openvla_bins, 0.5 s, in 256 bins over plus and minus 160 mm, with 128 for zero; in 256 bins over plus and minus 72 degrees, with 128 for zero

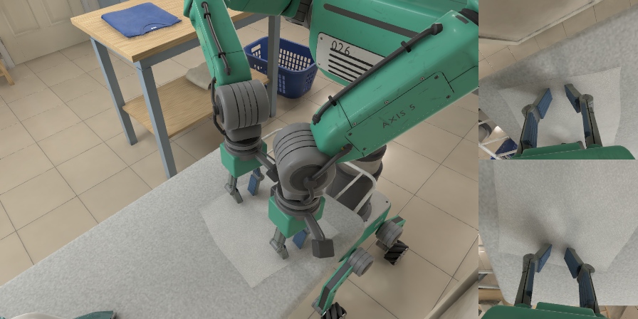R 12 68 679, 4 72 69, -85 39 -36, 25. L 93 154 586, 4 72 69, -84 39 -36, 26. Camera 1413, -4 -72 -69

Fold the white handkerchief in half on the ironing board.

129 129 128 128 128 128 36 129 128 128 128 128 128 34
